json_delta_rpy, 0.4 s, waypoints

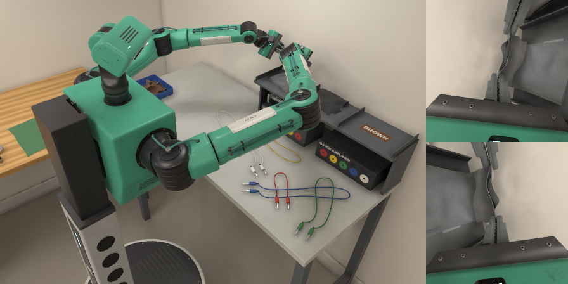R 875 -57 1152, 79 23 -56, 59 -5 81, 2. L 883 50 1160, 72 -46 -52, -57 2 -82, 2. Base. Camera -311 -880 1891, 49 59 -64, 77 -64 0

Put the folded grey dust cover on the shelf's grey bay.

{"right": {"position": {"x": -47.5, "y": 14.8, "z": -34.7}, "rotation": {"roll": 0.0, "pitch": -1.9, "yaw": -3.2}, "grip": 0.00}, "left": {"position": {"x": -42.2, "y": 13.1, "z": -34.2}, "rotation": {"roll": 0.0, "pitch": -2.7, "yaw": -3.0}, "grip": 0.00}}
